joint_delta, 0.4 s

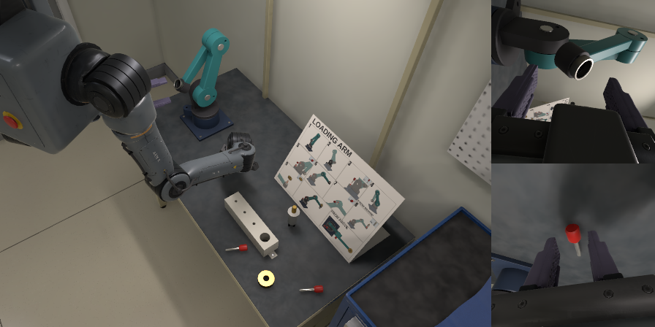R joints 0 4 23 71 -56 -57 -64, 411 -276 57, 19 34 -92, -98 -1 -20, 38. L joints -4 -7 7 71 -47 11 68, 507 34 220, 77 -64 0, 0 0 100, 88. Torso joints 584. Base. Camera -414 -753 1264, 56 27 -79, 44 -90 0

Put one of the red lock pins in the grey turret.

R504504489485514509489500 L518497495479508501494500 B500500500
